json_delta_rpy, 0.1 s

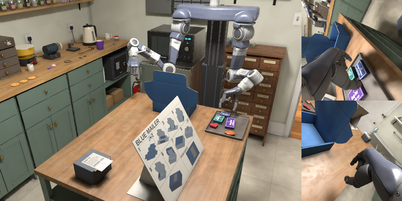R 421 -376 1049, 15 9 -99, 84 51 17, 22, tips 15 21 125, 15 73 125, 6 43 74, -10 40 66, -21 39 60. L 372 221 939, 46 -4 -89, 7 100 0, 46, tips 15 -5 125, 15 -88 125, 6 -44 74, -10 -40 66, -21 -39 60. Base. Camera 1801 470 1685, -79 -42 -45, -47 88 -2

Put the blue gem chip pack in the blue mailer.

{"left": {"position": {"x": 0.6, "y": -0.4, "z": -10.7}, "grip": 0.47}}
